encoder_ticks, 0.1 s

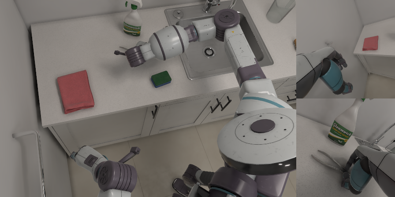R joints 101 56 -97 106 50 -106 134, 679 -400 0, 1 -8 -100, 13 -99 8, 0, tips 24 42 133, 27 69 136, 9 54 93. L joints 150 75 -106 143 79 -81 69, 500 250 305, -1 0 -100, -100 0 1, 60, tips 21 -18 153, 30 -98 155, 5 -98 154. Torso joints 489. Camera 322 365 1300, 13 -40 -91, -86 -50 10
3192,2680,945,3252,2615,843,3569,0,24,42,133,27,69,136,9,54,93,3751,2897,844,3670,2944,1128,2828,60,21,-18,153,30,-98,155,5,-98,154,489

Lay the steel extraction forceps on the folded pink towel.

3193,2679,946,3252,2614,840,3567,0,25,45,132,28,65,134,9,54,90,3752,2898,844,3670,2944,1128,2827,61,22,-18,153,30,-99,155,5,-98,154,489
